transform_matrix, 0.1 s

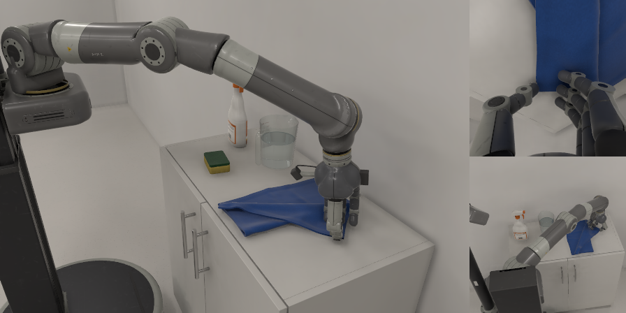R 624 -566 26, 15 -4 -99, 73 67 9, 33, tips 0 -29 175, 30 27 178, 0 27 178, -30 27 178. Camera 81 -1112 573, 39 80 -45, 90 -44 0
matrix: -0.664 0.733 0.151 0.624 0.737 0.675 -0.036 -0.566 -0.128 0.088 -0.988 0.026; gripper: 0.033; thumb: 0.000 -0.029 0.175; index: 0.030 0.027 0.178; middle: 0.000 0.027 0.178; ring: -0.030 0.027 0.178

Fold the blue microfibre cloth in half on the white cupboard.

matrix: -0.664 0.732 0.155 0.629 0.737 0.675 -0.028 -0.560 -0.125 0.095 -0.988 0.020; gripper: 0.000; thumb: 0.000 -0.005 0.166; index: 0.030 0.015 0.174; middle: 0.000 0.014 0.174; ring: -0.030 0.014 0.174
